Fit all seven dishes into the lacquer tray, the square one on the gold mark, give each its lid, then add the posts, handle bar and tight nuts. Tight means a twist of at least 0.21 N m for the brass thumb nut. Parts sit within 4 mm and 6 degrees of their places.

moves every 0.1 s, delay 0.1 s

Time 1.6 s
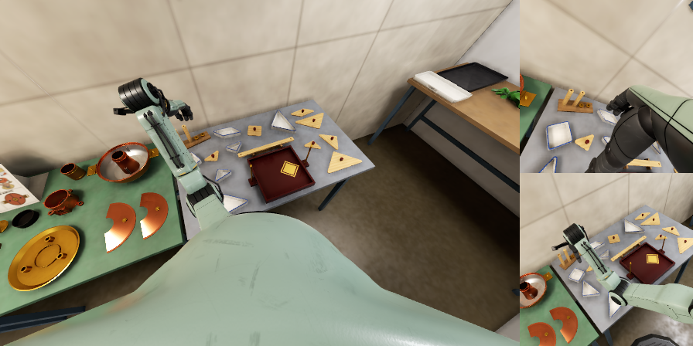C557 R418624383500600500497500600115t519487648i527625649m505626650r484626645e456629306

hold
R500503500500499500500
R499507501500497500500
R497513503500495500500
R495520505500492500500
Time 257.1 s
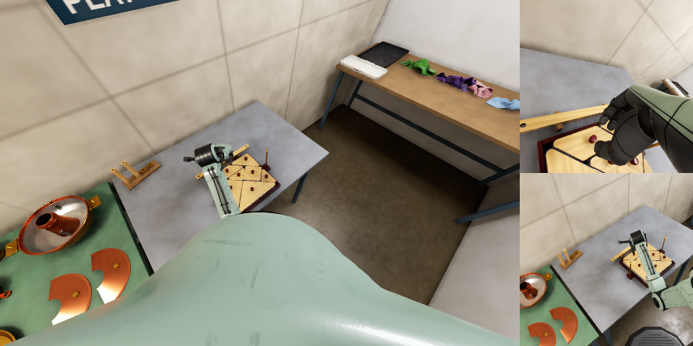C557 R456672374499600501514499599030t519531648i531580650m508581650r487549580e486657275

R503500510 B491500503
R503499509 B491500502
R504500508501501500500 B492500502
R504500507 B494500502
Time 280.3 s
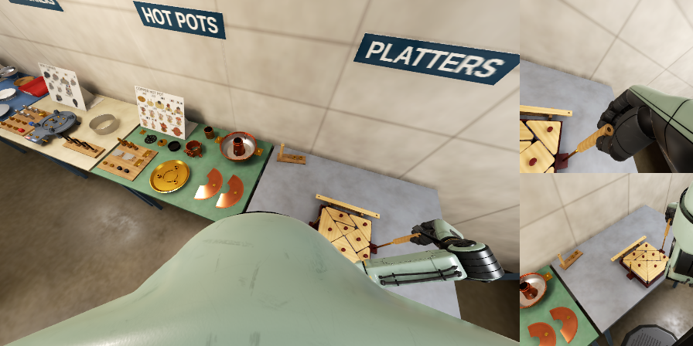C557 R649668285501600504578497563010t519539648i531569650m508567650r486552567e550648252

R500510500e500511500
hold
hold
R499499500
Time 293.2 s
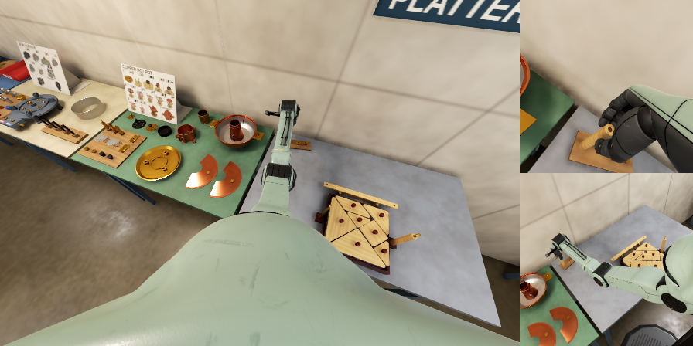C557 R538676438500600499533501594021t520535649i531574650m508576650r487548580e515623324

Rt500504500i500494500m500495500
Rt500499500i500498500m500494500
Rt501506498i499496498m500498498
Rt502518494i498492496m500494496r500501497
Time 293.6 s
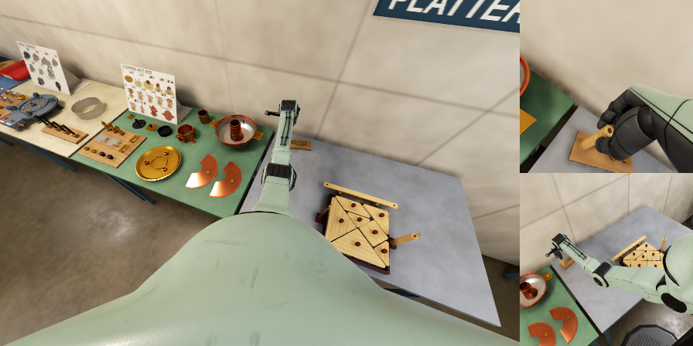C557 R538676438500600500533501594014t519537649i531569651m508571651r487548580e515623324

Rt502522493i498491496m500494496r500500496
Rm500493497
Ri498490497r500500497
Rm499492497r500500497
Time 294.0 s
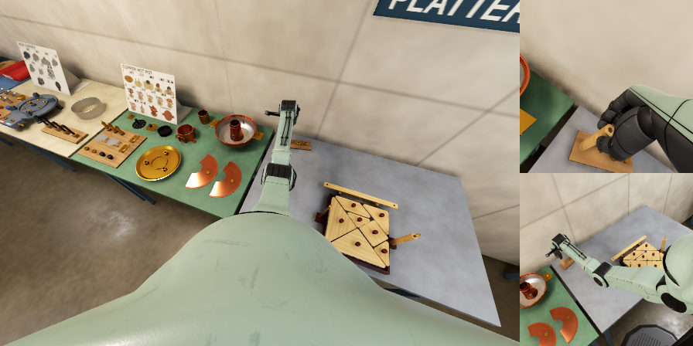C557 R538676438500600499533501594011t519540648i531569650m508571649r487548576e515623324

Rr500500497
Rr500501497
Rr500501497
hold
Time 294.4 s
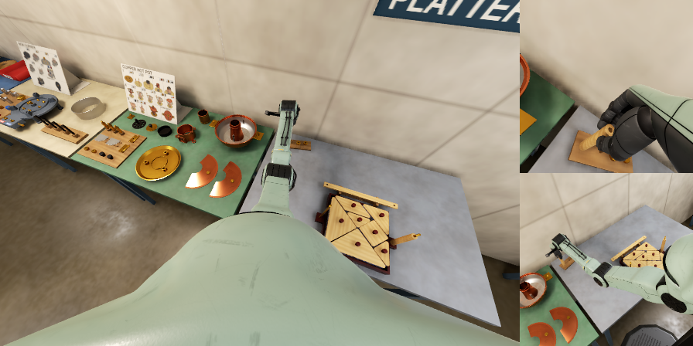C557 R538676438500600500533500594011t519540648i531569650m508570649r487549572e515623324

Rr500501497
hold
R500496499t503520493i498489495m500492496r500501498e500498499
R500490499r500502499e500492499
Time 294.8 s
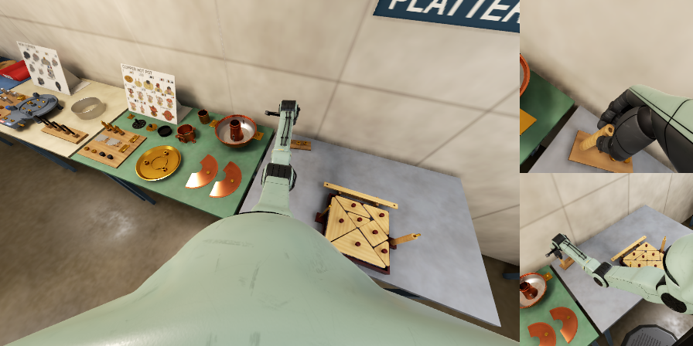C557 R538676438500600500533500594011t519540648i531569650m508570649r487550569e515623324

R500484500t504521493i498488496m500491496e500484500
R500479500e500480500
R500474500e500479500
R500476500e500480500
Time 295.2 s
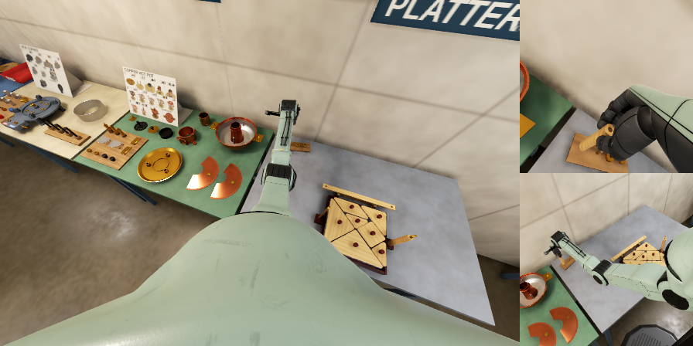C557 R538675437500600500533500594010t519540648i531569650m508570649r487552568e515623324

R500479500e500481500
R500483500e500482500
R500483500e500482500
R500481500e500482499
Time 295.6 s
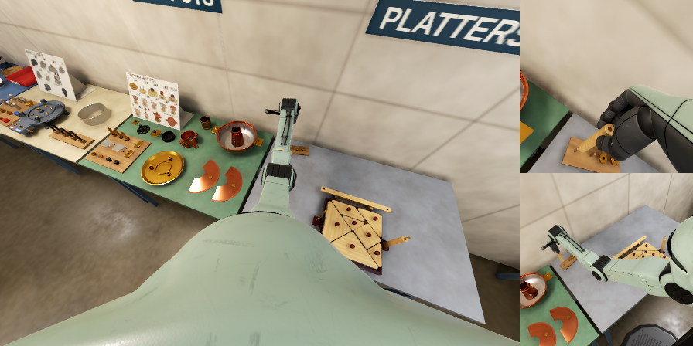C557 R538674437500600500533501594010t519540648i531569650m508570649r487552568e515623324

R500481500e500482499
R500483500e500482499
R500482500e500482499
R500482500e500482499
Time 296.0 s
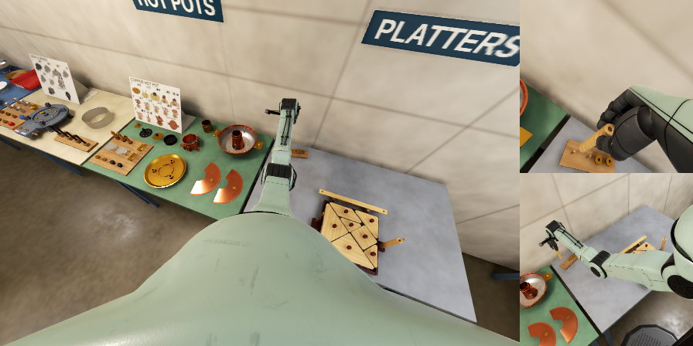C557 R538674437500600500533500594010t519540648i531569650m508570649r487552568e515623324

R500482500e500482499
R500482500e500482499
R500482500e500482499
R500483500e500482499
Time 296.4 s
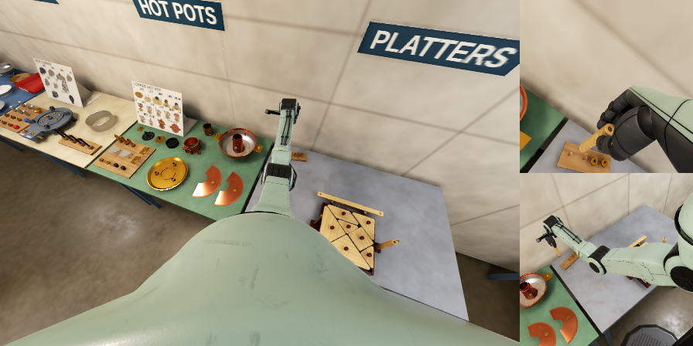C557 R538674437500600500533500594010t519540648i531569650m508570649r487552568e515623324

R500487500e500482499
R500493500e500487499
Re500495499
hold
